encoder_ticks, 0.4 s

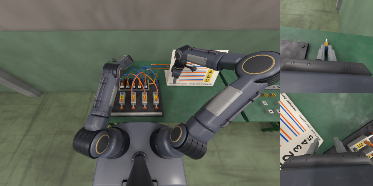R joints 24 37 34 92 -49 74 -30, 485 -277 147, -8 -13 -99, -84 54 0, 49. L joints -13 83 -18 40 -50 80 -60, 653 262 35, -2 76 -65, 100 3 0, 10. Torso joints 568. Base. Head 0 60. Camera 41 -1 715, 50 0 -87, 0 -100 0
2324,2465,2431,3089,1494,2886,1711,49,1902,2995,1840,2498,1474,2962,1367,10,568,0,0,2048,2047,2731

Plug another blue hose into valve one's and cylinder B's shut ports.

2112,2618,2407,2785,1439,3102,1613,49,1897,2928,1874,2506,1527,3011,1362,0,568,0,0,2048,2047,2730
